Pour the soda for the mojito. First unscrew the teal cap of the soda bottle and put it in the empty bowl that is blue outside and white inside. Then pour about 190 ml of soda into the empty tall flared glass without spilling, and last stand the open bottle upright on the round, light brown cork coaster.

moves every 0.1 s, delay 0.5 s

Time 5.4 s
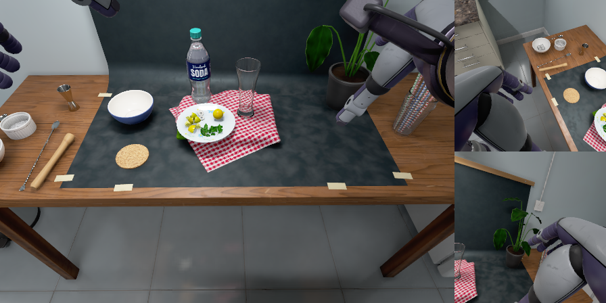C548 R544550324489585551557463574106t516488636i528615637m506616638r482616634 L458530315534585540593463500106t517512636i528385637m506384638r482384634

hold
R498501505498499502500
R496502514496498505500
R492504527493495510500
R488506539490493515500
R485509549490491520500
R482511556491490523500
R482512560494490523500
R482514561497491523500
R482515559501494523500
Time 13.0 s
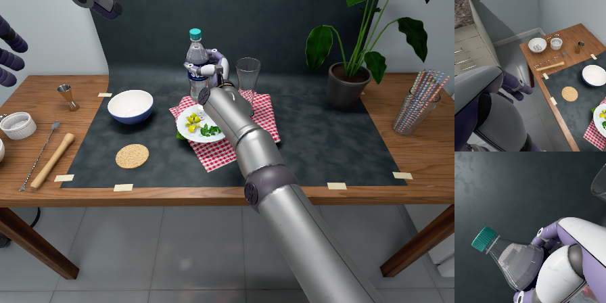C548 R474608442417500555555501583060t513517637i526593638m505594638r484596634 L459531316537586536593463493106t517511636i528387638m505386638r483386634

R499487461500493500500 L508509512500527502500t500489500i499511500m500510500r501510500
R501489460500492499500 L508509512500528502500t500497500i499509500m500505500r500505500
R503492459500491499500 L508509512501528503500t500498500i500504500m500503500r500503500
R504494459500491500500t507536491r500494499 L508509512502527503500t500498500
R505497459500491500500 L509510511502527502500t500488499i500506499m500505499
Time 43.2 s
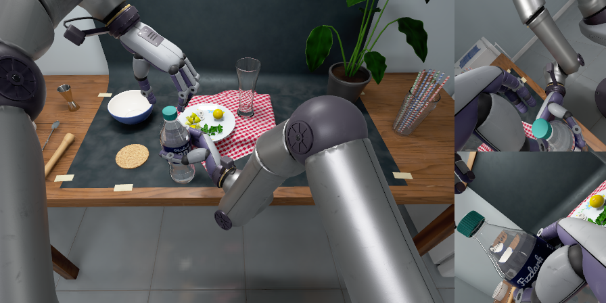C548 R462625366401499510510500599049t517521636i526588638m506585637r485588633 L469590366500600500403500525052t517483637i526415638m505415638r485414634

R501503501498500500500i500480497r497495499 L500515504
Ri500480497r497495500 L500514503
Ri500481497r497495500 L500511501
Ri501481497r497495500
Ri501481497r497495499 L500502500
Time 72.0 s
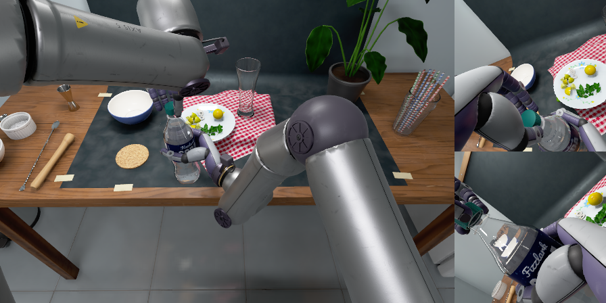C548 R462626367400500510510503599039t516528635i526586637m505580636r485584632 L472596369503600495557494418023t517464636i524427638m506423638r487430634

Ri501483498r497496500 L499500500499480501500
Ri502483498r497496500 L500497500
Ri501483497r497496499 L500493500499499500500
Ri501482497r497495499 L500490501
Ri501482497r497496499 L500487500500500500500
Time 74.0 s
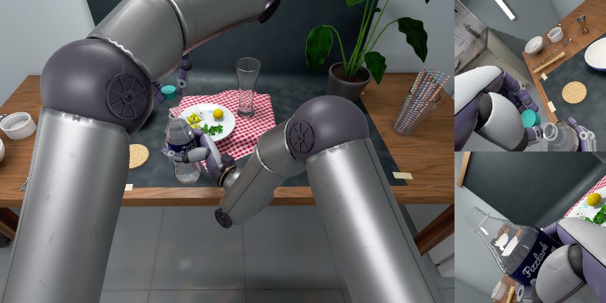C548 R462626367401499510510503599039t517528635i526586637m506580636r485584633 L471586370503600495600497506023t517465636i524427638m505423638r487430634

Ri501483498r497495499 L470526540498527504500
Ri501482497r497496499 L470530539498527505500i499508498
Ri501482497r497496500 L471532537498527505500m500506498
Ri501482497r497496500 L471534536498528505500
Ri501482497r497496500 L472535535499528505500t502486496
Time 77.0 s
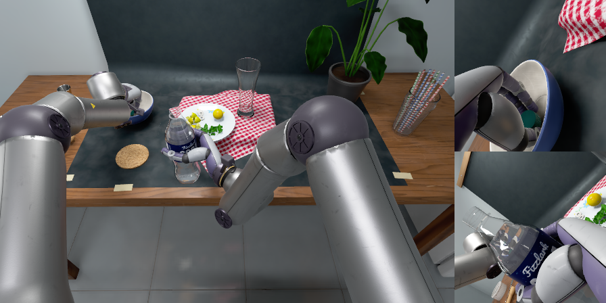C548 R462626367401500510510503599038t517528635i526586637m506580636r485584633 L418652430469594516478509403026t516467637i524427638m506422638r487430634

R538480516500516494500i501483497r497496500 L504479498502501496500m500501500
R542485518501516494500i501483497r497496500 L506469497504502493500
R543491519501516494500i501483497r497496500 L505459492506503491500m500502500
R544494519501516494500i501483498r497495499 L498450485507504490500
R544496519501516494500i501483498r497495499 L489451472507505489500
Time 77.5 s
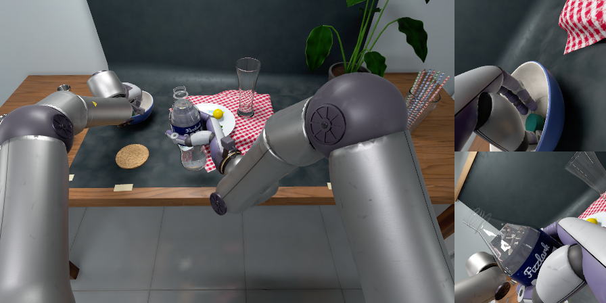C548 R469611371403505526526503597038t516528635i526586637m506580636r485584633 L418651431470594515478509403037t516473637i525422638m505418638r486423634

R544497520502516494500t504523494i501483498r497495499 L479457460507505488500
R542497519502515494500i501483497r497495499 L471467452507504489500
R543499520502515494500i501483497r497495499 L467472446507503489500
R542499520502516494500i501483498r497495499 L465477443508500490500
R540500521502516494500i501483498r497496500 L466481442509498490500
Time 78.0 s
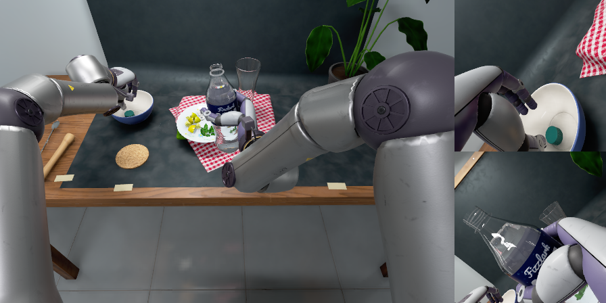C548 R491605382416513552553498585038t516528635i526585637m505580636r485585633 L420633428483595525475520405042t516477637i525420638m506419638r485419634

R541500523502516494500i501483498r497496500 L465482440511494491500
R539500525502516494500i501483497r497496499 L464483440513491493500
R537501527503516494500i501483497r497495499 L468485444513488495500
R534500530503517494500t504522495i501483498r497495499 L472488450512487496500
R529501534503517494500i501483498r497496500 L479491461510488498500
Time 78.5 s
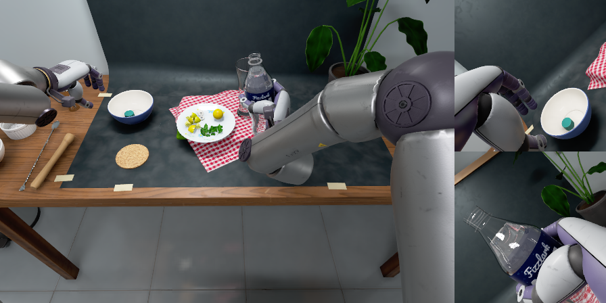C548 R516605394436518575574488566038t516528635i526585637m506580636r485584633 L406614403503592540475540412042t516477637i525420638m506419638r485419634

R522500535503516494500i501483498r497496500 L485495473506491499500
R515500531503513495500t504523494i501483497r497496500 L492498485503495500500
R509498523502509496500i501483497r497495499 L497499494501498500500
R503499512501505498500i501483497r497495499 L499501499
R500498504500502499500i501483498r497495499
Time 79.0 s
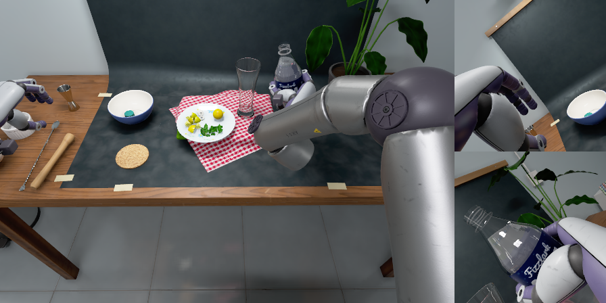C548 R538606410463518591589477541038t516528635i526585637m505580636r485584633 L388604374503578562496562422042t516477637i525420638m505419638r485419634

Ri501483498r497495499
Ri501483498r497495499
Ri501483497r497496499
R500499500499500499500i501483497r497496500
R498500500498499497500i501483497r497496500
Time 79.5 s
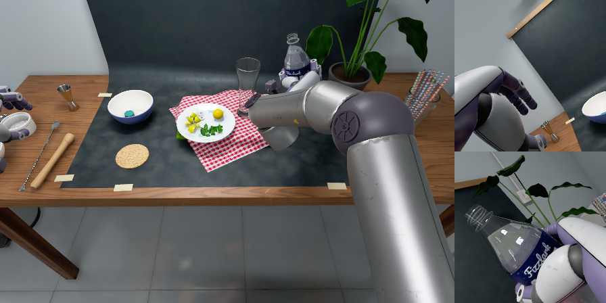C548 R546607424483514598593470520038t517528635i526585637m506580636r485584633 L384602366498574567503567426042t516477637i525420638m505419638r485419634

R495501500497498493500i501483498r497496500
R493501500496498489500t503523494i501483498r497495499
R493502501495498487500i501483498r497495499
R494501501495499486500i501483497r497495499
R495501501494500484500t502523494i501483497r497495499
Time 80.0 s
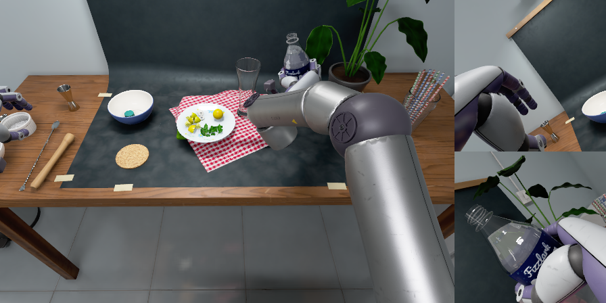C548 R546606424484514598593469520038t517528635i526585637m505580636r485584633 L384602366498574567503567426042t516477637i525420638m506419638r485419634

R494499502493500482500i501483497r497495499
R494498502493500481500i502484498r497495499
R495498501492500481500i502484498r497496499
R498499500492500482500t502532490i498479497m500492498r500496500
R501498499493499482500
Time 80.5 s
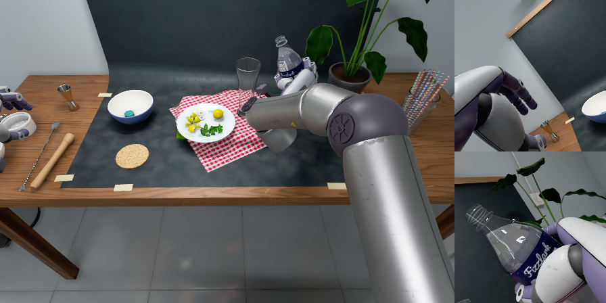C548 R542608425484523596585454525038t518528635i526585637m506580636r485583633 L384602366498574567503567426042t516477637i525420638m506419638r485419634

R504498498493499483500
R506497498494500485500m500492498
R506497497495500487500
R505497497495500489500
R504496498496500490500
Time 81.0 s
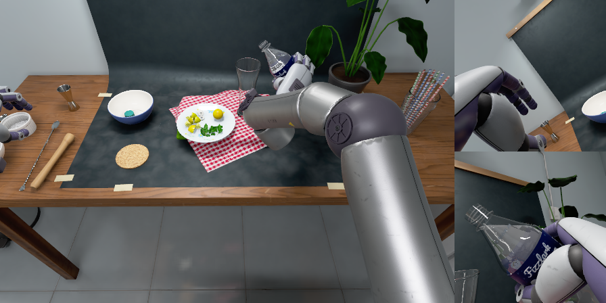C548 R540609425495537593565431531038t518528635i526585637m505579636r485583633 L384602366498574567503567426042t516477637i525420638m506419638r485419634

R503496499497500492500
R503496499497500493500
R502496499497500494500
R501496499497500494500
R501496499497500494500
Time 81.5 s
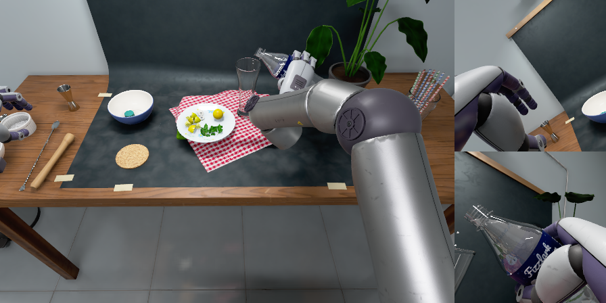C548 R543609424506546589545419538037t518528635i526584637m505578637r485583633 L384602366498574567503567426042t516477637i525420638m506419638r485419634

R501495499497500494500
R501495499497500494500
R501496499498500495500
R501497499498500497500
R501497499498500498500
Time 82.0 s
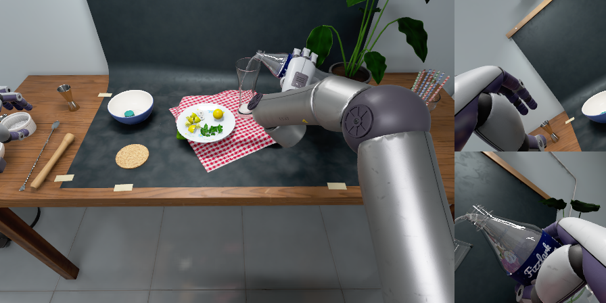C548 R545608424512548587535416542037t518528635i526584637m506578637r485583633 L384602366498574567503567426042t516477637i525420638m506419638r485419634

R500497499499500498500
R500498499499500498500
R500498499498500497500
hold
R500498499499500498500
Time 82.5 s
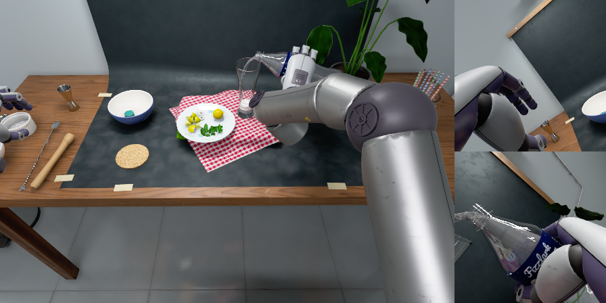C548 R546606424516549586527415544037t518528635i526584637m505578637r485583633 L384602366498574567503567426042t516477637i525420638m505419638r485419634

R500498499499500498500
R500497500498500498500
R500497500498500498500
R500497499499500498500
R500498499499500498500
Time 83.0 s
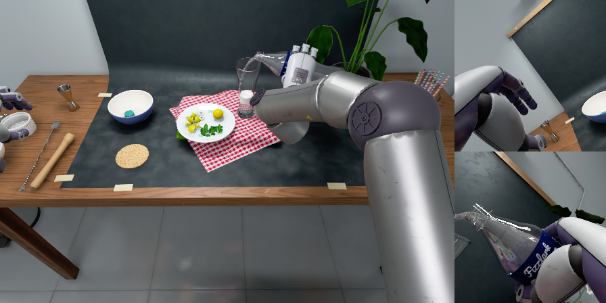C548 R546606424517550585525414545037t518528635i526584637m505578637r485583633 L384602366498574567503567426042t516477637i525420638m505419638r485419634

hold
R500498500499500498500
hold
R500498499499500498500
hold
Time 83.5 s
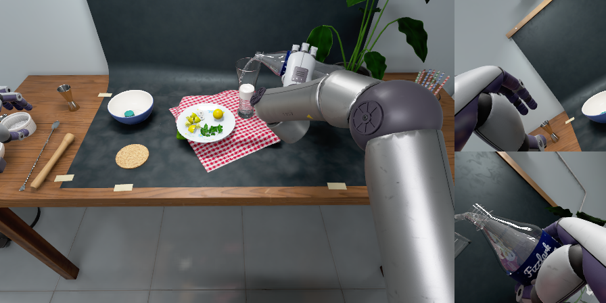C548 R546605424519550585523414546037t518528635i526584637m506578637r485583633 L384602366498574567503567426042t516477637i525420638m505419638r485419634

R500498499498500499500
R500498500498500499500
R500497500499500498500
hold
hold
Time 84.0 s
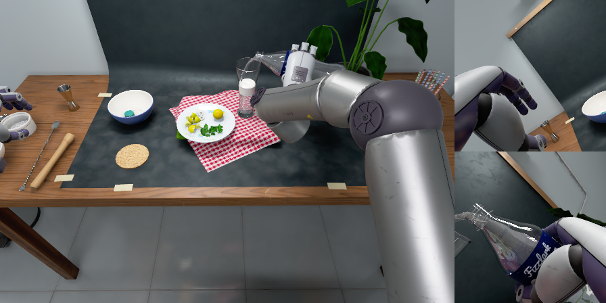C548 R546605424520550584521414546037t518528635i526584637m506578637r485583633 L384602366498574567503567426042t516477637i525420638m505419638r485419634

hold
hold
hold
hold
hold
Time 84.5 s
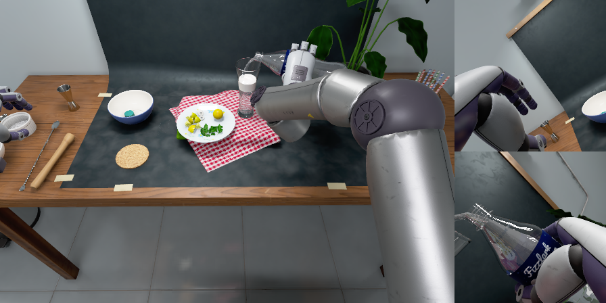C548 R546605424521550584519414547037t518528635i526584637m505578637r485583633 L384602366498574567503567426042t516477637i525420638m505419638r485419634

hold
hold
hold
hold
hold
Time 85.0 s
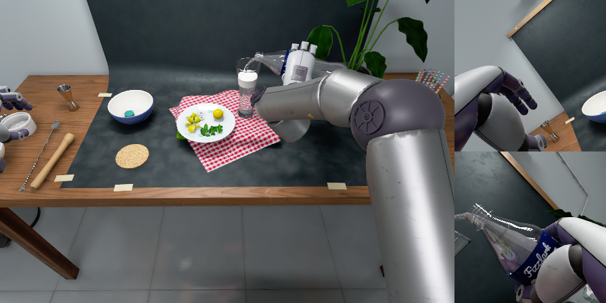C548 R546605424521550584519414547037t518528635i526584637m505578637r485583633 L384602366498574567503567426042t516477637i525420638m506419638r485419634

hold
hold
hold
R500498499499500499500
hold
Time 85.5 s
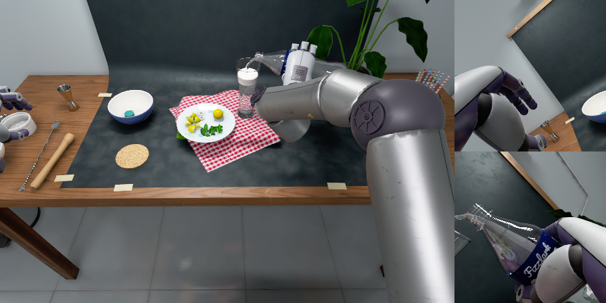C548 R546604424521550584519414547037t518528635i526584637m505578637r485583633 L384602366498574567503567426042t516477637i525420638m506419638r485419634

hold
R500500500
R499503500501500505500
R498506500503500510500
R497508500504500513500
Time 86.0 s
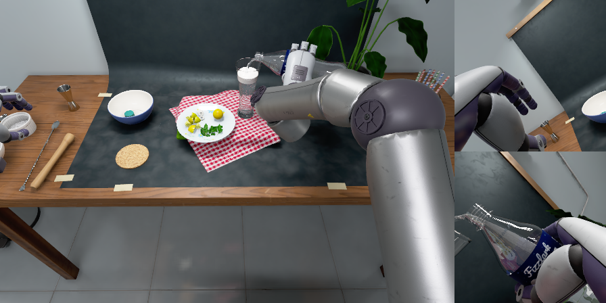C548 R546604423521550584519414547037t518528635i526584637m505578637r485583633 L384602366498574567503567426042t516477637i525420638m505419638r485419634

R497507501505500514500
R496506501505500514500
R494504502505500514500
R493502502505500514500
R493500502504501514500
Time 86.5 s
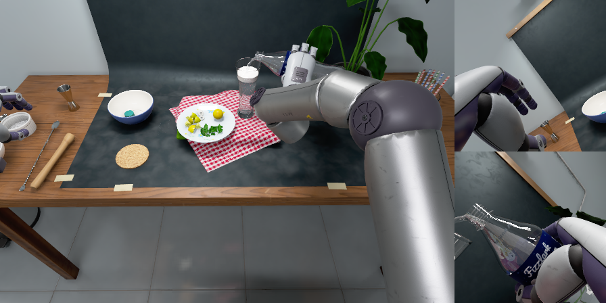C548 R546606424517550585525414545037t518528635i526584637m505578637r485583633 L384602366498574567503567426042t516477637i525420638m506419638r485419634

R494500502504501514500
R495501501505500514500
R498500500505500514500
R500499499504500513500
R502499499504500511500
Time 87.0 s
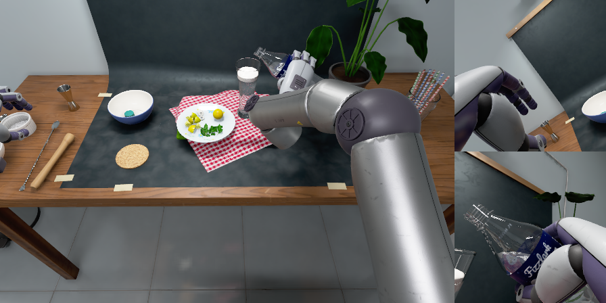C548 R543609425503544590549421537037t518528635i526584637m505578637r485583633 L384602366498574567503567426042t516477637i525420638m506419638r485419634

R503500499503500508500
R502499499501500504500
hold
R500499500499500500500
hold
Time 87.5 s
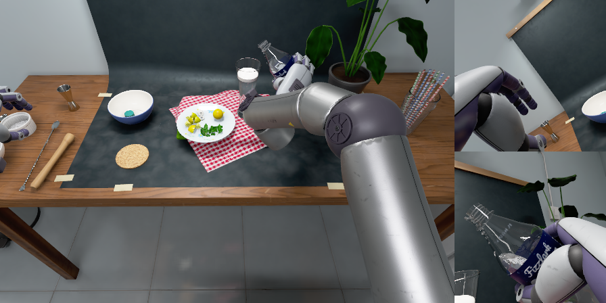C548 R540609425493535593569435530037t518528635i526584637m506578637r485583633 L384602366498574567503567426042t516477637i525420638m505419638r485419634

hold
R500499499
hold
hold
hold
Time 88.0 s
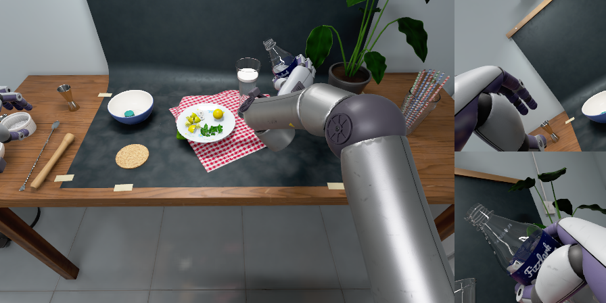C548 R541609425490531594575440528037t518528635i526584637m506578637r485583633 L384602366498574567503567426042t516477637i525420638m505419638r485419634

hold
hold
hold
hold
R501499500500501503500
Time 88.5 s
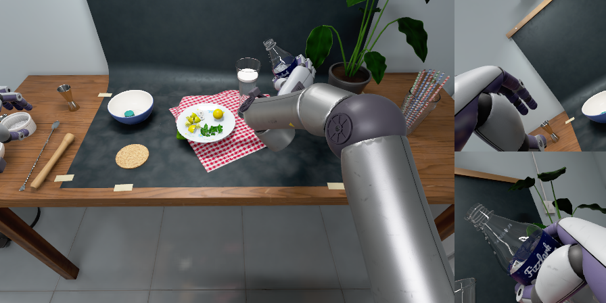C548 R541609425490532594575440528037t518528635i526584637m506578637r485583633 L384602366498574567503567426042t516477637i525420638m506419638r485419634

R502498500501501507500
R503498500502501509500
R504498499503501511500
R505498497504500514500
R503496493505499516500
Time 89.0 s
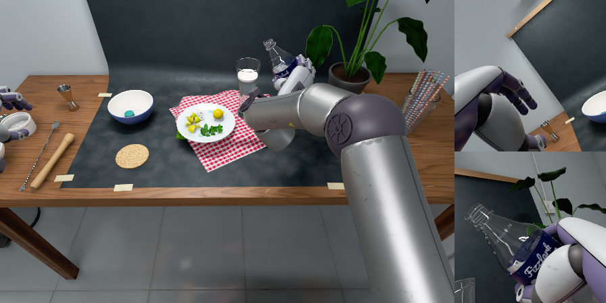C548 R541609425490532594575440528037t518528635i526584637m506578637r485583633 L384602366498574567503567426042t516477637i525420638m505419638r485419634

R494494479503496514500
R483491465500493511500
R472489460498491507500
R463490462498489505500
R456491467498488504500
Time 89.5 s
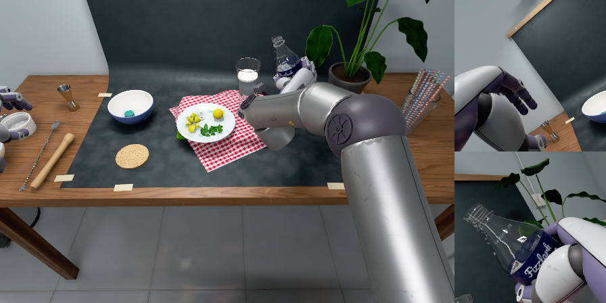C548 R542608425485524596586455524037t517528635i526584637m505578637r485583633 L384602366498574567503567426042t516477637i525420638m505419638r485419634

R452491472497489504500
R448491478497489504500
R447492483498488503500t504531490i498479496m500492498r500495499
R445492487498488503500
R444493489498488503500
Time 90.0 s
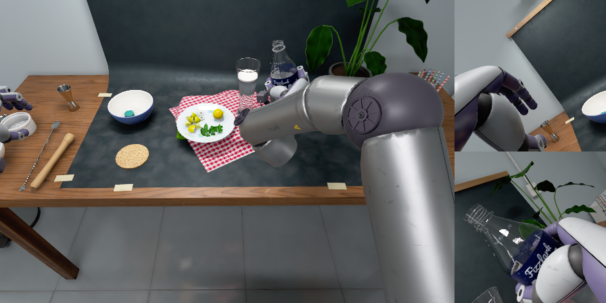C548 R531604408468518593589473536037t517528635i526584637m506578637r485583633 L384602366498574567503567426042t516477637i525420638m505419638r485419634

R445494492498489503500
R445495494498489503500
R444497495498489504500
R445499496499489504500
R444501497499488503500
